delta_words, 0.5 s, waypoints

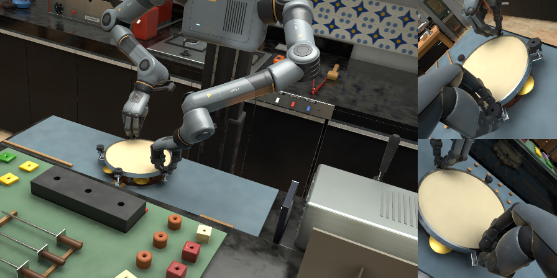R -149 732 1328, 1 100 0, -37 1 -93, 6, tips 15 37 122, 24 56 123, 6 63 126, -14 43 56. L -32 737 1132, 0 100 0, 86 1 -51, 12, tips 16 -30 124, 25 -65 127, 6 -52 121, -13 -41 61. Base. Camera 815, 7 48 88, 99 -14 0

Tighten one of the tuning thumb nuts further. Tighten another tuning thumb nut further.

R left 1 away 2 ccw 2 open 12t502490501i501511501m500504499r500498507 L right 1 down 1 away 1 ccw 6 tipright 1 open 2t500501500i500499500m500499500r500500500 B500500500
